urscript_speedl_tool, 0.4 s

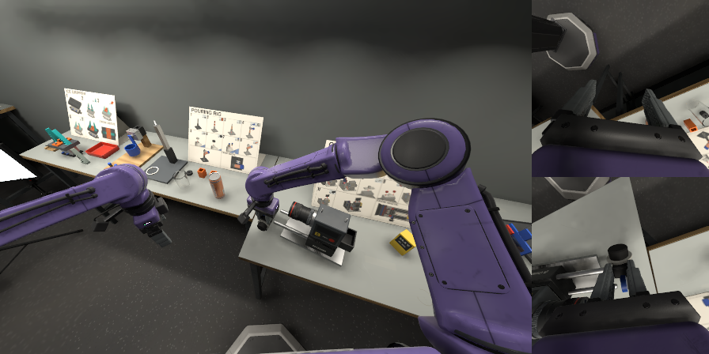R -4 566 353, 4 100 9, -89 0 46, 25. L -315 496 266, 0 100 0, -53 1 85, 82. Base. Camera 1536, 0 71 70, 100 0 0

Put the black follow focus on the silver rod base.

speedl(in_tool([-0.001, -0.002, -0.012, 0.00, 0.00, 0.00]), a=5) # right
rq_move(255) # right
speedl(in_tool([0.000, 0.000, 0.000, 0.00, 0.00, 0.00]), a=5) # left
rq_move(31) # left
set_base([0.000, 0.000, 0.000])
